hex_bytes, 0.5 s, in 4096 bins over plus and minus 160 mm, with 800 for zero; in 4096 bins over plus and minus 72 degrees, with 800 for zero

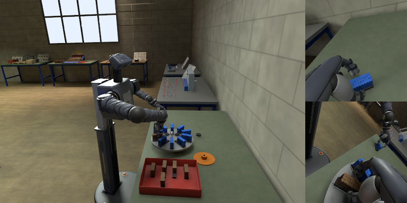R 14 727 1317, -1 100 0, -21 0 98, 44, tips 15 17 124, 24 76 126, 6 76 125, -10 40 66, -21 39 60. L 77 790 1797, 17 93 -33, -89 0 -46, 45, tips 15 -17 124, 24 -77 125, 7 -76 125, -10 -40 66, -21 -39 60. Base. Camera 1645, -1 33 94, 100 3 0

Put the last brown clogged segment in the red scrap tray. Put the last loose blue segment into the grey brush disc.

7FD7EC86D8097F98008FE7F78278008007DF8008007E68008008008008008008007E080786B8008008008D37FF7DC80180081380080081A800800800800800800800800800800
